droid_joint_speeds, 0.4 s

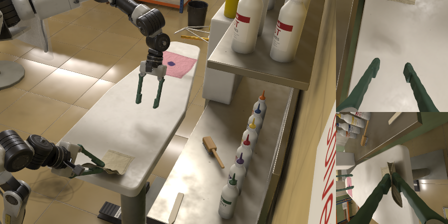R joints 101 35 -86 103 -39 -14 -27, 637 -23 88, 39 64 -66, 3 -73 -69, 2. L joints 132 45 -124 77 -58 35 37, 632 376 85, 0 -38 -93, -100 0 0, 60. Torso joints 489. Camera 1134 -771 991, -27 75 -61, 93 37 5

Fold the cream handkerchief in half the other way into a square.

[0.55, -0.27, -0.02, -0.01, -0.88, -0.03, 0.46, 1.00, 0.00, 0.00, 0.00, 0.00, 0.00, 0.00, 0.00, 0.52, 0.000]
